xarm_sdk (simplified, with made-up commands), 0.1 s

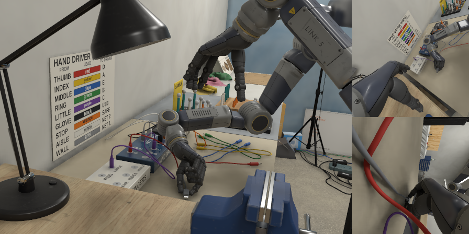R 498 -4 13, 34 73 -60, -91 42 0, 5, tips 15 33 125, 15 63 125, 7 44 74, -10 40 66, -21 39 59. L 480 168 338, 5 2 -100, -59 81 -2, 96, tips 15 12 123, 21 -106 124, 4 -106 125, -13 -107 122, -28 -104 102. Base. Camera 690 929 500, -15 -95 -28, -99 14 6
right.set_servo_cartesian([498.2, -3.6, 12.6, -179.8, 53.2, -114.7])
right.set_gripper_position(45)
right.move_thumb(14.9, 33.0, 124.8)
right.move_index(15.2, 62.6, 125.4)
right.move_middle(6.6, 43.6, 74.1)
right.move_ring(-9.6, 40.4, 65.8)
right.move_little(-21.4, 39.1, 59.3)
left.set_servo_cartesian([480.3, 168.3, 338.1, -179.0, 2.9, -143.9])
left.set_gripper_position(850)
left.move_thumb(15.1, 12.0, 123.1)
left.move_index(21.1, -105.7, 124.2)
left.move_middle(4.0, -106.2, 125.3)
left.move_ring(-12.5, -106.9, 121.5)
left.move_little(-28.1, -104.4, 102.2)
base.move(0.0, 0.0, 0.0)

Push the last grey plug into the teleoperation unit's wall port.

right.set_servo_cartesian([498.1, -3.6, 12.6, -179.8, 53.2, -114.8])
right.set_gripper_position(0)
right.move_thumb(15.9, 47.0, 119.8)
right.move_index(17.2, 49.6, 120.4)
right.move_middle(6.6, 43.5, 71.2)
right.move_ring(-9.6, 40.4, 62.9)
right.move_little(-20.4, 39.1, 56.3)
